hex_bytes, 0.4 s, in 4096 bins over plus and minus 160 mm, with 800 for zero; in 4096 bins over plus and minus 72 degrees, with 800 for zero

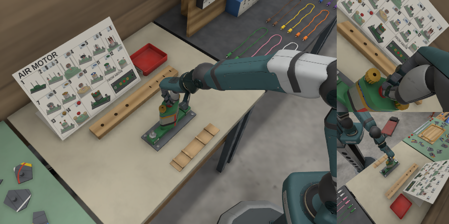R 5 799 608, -2 100 2, -76 -3 65, 0, tips 15 41 124, 21 50 125, 4 48 124. Base. Camera 964, 0 82 58, 100 0 0

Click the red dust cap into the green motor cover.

7FE7FF858800800800FFF8128757B67F47AD7CE7FF7DF7ED800800800
